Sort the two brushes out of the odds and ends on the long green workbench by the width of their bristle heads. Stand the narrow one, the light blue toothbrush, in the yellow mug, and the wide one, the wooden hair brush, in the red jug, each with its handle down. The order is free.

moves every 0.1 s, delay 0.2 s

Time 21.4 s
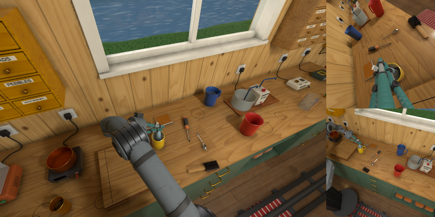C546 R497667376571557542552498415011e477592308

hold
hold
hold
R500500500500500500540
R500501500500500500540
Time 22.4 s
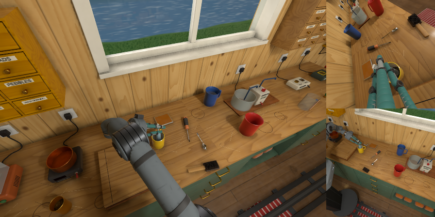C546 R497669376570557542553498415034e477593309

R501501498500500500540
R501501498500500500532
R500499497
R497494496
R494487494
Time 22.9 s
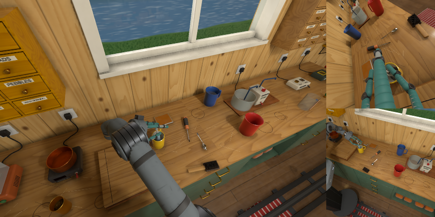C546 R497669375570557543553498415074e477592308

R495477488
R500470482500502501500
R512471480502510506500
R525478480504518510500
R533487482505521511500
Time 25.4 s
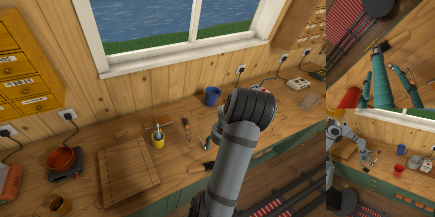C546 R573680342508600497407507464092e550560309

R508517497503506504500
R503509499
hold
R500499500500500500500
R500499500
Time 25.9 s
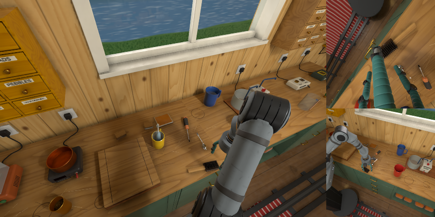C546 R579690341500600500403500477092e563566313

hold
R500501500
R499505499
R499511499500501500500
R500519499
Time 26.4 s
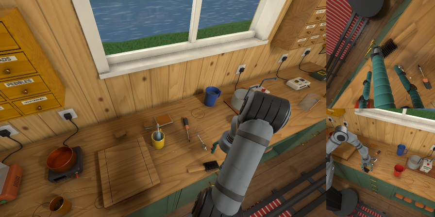C546 R580690341500600500403500477092e563566313

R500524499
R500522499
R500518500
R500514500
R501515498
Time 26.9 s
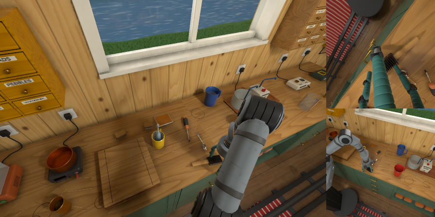C546 R579700340500600500402500478093e566573317

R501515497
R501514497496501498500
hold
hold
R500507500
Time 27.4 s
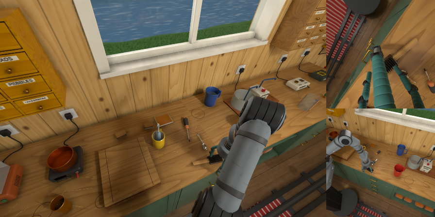C545 R580701342498600504402499480094e568574319

R500499501
R502487505495498497500
R506474508495500496500
R512476514496501497500
R518488520496500498500
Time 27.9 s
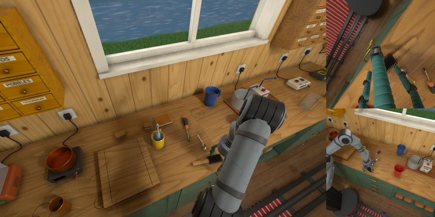C546 R580697342499600501402499478092e566572317

R517500520497500499500
R511505514
R505503506
hold
hold
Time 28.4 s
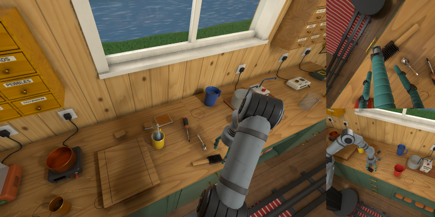C546 R586693349501600496402500479092e567573320

hold
hold
hold
R500506500502500501500
R500512501503501501500
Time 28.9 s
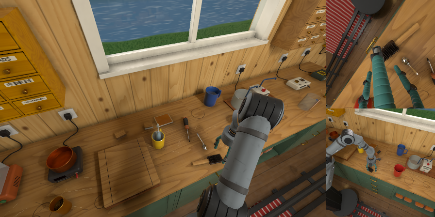C546 R587693350502600496402501479092e568573321

R501518500502501501500
R500521500
R500519500501500500500
R500513500
R500507499
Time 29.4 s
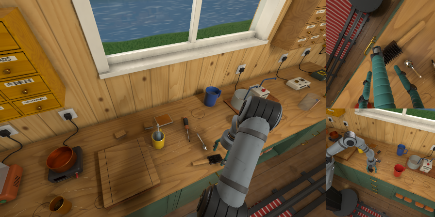C546 R587701350500600499402500480092e570578322

R500502500
hold
hold
R500502500500500500460
R500505500500500500460
R500504500500500500460
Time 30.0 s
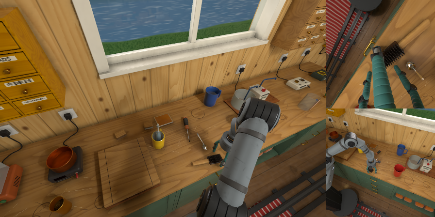C546 R587704350500600500402500480092e571580323

R500501500500500500460
R500500500500500500460
R500500500500500500460
R500500500500500500460
R500500500500500500460
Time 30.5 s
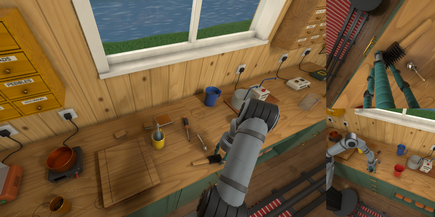C546 R587705350500600500402500480060e572581324

R500500500500500500460
R500500500500500500460
hold
hold
hold
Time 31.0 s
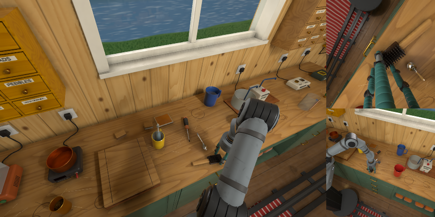C546 R587705350500600500402500480058e571581324

R500492500
R501483501
R502470502
R505459504500499500500
R510450507503497497500
R514445511506495493500
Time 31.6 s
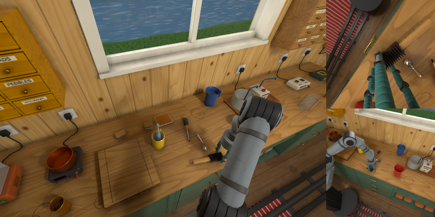C546 R588698351501600500402501479058e570576321

R517443515508493489500
R521444519510491486500
R525446522512489484500
R527449524513488483500
R528452524513488483500
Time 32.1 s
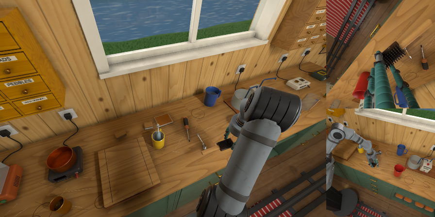C546 R596669358515598514406519470058e562559308

R528456526514488482500
R529460527514488482500
R530463527514488482500
R531466528515488482500
R532469528515488482500
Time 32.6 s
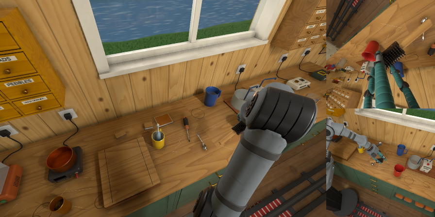C546 R611644372538582543427555460058e556552298

R532472529514488482500
R534475530514488482500e525510509
R536481532515487483500e534516513
R540486534515487483500e540525517
R537493533513489485500e542529520
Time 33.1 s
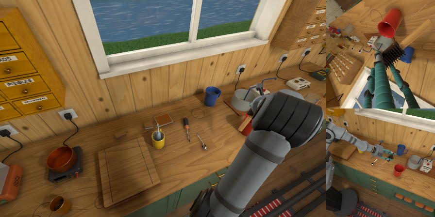C546 R626629386547555569456582464058e562555298

R532499529510491487500e539530519
R524503521508494491500
R516505513505497495500
R508503506502499497500
hold
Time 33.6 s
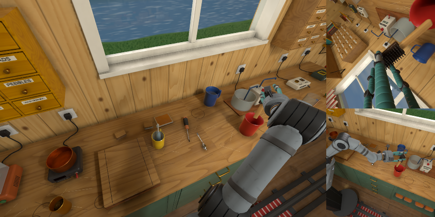C546 R645624404541524588487597480058e581569307

hold
hold
hold
hold
R500507500
R500514501
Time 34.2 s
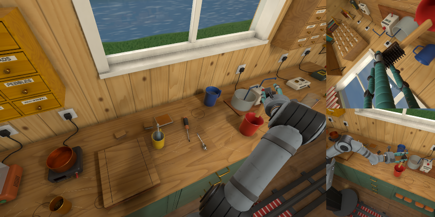C546 R647625406541521589490598481058e584572309

R500524501501500500500
R500533501
R500542501
R500547502500500501500
R500546502
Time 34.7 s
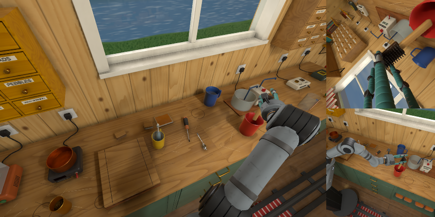C546 R647635406541520589490598482058e587578312

R501540503
R500531503
R500523502
R501516501
R501511501
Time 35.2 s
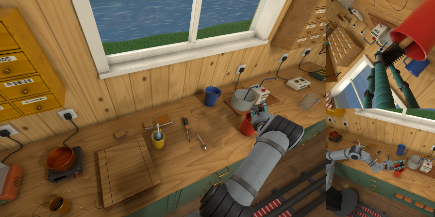C546 R647657408540520589490598482058e592595317

R500507500
hold
hold
hold
hold
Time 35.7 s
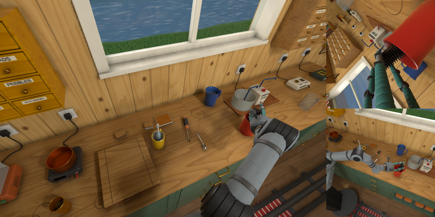C546 R648662408540521589489598482058e593599319

R500500501500500500540
R499501500500500500540
R499501500500500500540
R500501500500500500540
R500501500500500500540
R500501499500500500540
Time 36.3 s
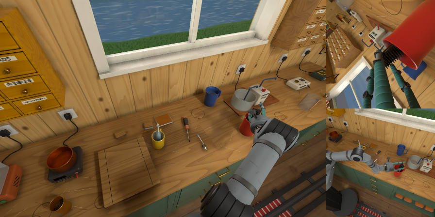C546 R648663408540521589489598482069e593599319

R499500498500500500540
R499499498500500500533
R498495495
R496491491
R493484485
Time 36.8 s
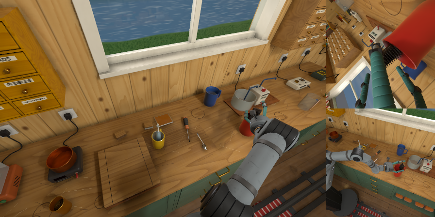C546 R647663408540521589490598482112e593599318

R490477479
R487471473e486469479
R486469470
R486472471
R488476475
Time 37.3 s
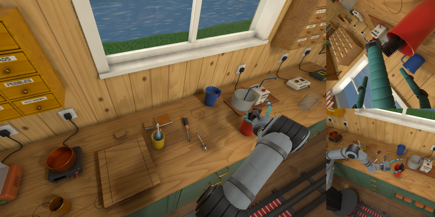C546 R643653398541521589489598482128e589588311

R492483482
R495489489
R498495495
R500499498
hold
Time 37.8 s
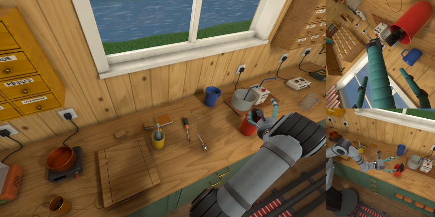C546 R637641386541521589489598482128e584575303

R500500500
hold
hold
hold
hold
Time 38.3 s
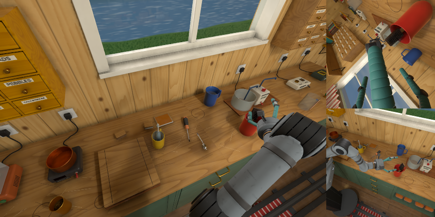C546 R637641386540521589489598482128e583575302

hold
hold
hold
hold
hold
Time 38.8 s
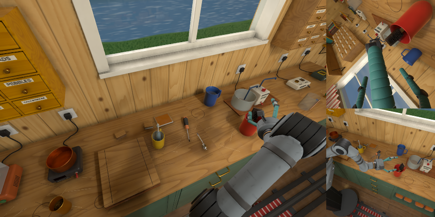C546 R637641386540521589489598482128e583575302

hold
hold
hold
hold
hold
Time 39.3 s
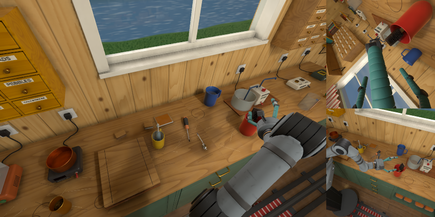C546 R637641386540521589489598482128e583575302

done
